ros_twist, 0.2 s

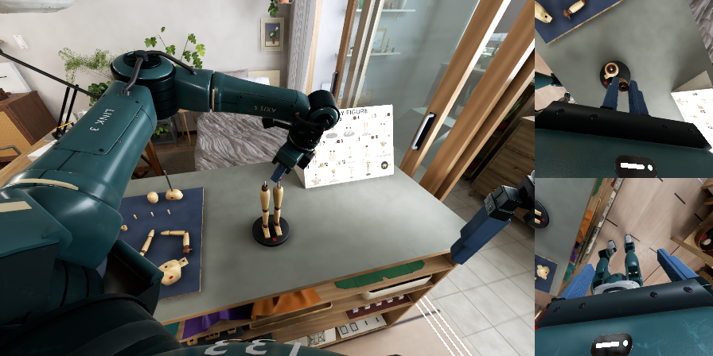R 326 -133 363, 0 0 -100, 0 -100 0, 110. L 494 248 232, 0 42 -91, 100 2 1, 18. Base. Head 31 38. Camera 103 45 570, 67 41 -62, 52 -86 0

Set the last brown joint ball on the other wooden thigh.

right_twist: {linear: {x: 0.000, y: 0.000, z: 0.000}, angular: {x: 0.00, y: 0.00, z: 0.00}}
right_gripper: {position: 0.110}
left_twist: {linear: {x: -0.001, y: 0.000, z: -0.022}, angular: {x: 0.00, y: 0.00, z: 0.00}}
left_gripper: {position: 0.012}
cmd_vel: {linear: {x: 0.000, y: 0.000}, angular: {z: 0.00}}
head: {pan: 0.00, tilt: 0.00}
